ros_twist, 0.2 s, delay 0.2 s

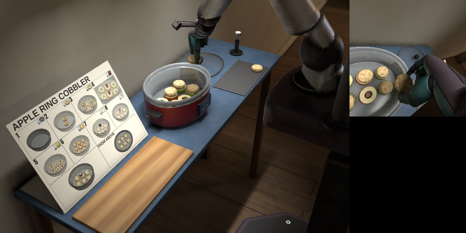R 517 -72 212, 0 0 -100, 73 -68 0, 30, tips 15 15 124, 14 75 126, 6 45 63, -10 42 57, -22 41 51. Base. Camera -172 1027 890, 47 -66 -59, -82 -57 -2

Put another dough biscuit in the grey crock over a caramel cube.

twist: {linear: {x: 0.003, y: 0.029, z: -0.188}, angular: {x: 0.00, y: 0.00, z: 0.00}}
gripper: {position: 0.015}
thumb: {thumb_x: 0.000, thumb_y: 0.000, thumb_z: 0.000}
index: {index_x: 0.000, index_y: 0.000, index_z: 0.000}
middle: {middle_x: 0.000, middle_y: 0.000, middle_z: 0.000}
ring: {ring_x: 0.000, ring_y: 0.000, ring_z: 0.000}
little: {little_x: 0.000, little_y: 0.000, little_z: 0.000}
cmd_vel: {linear: {x: 0.000, y: 0.000}, angular: {z: 0.00}}
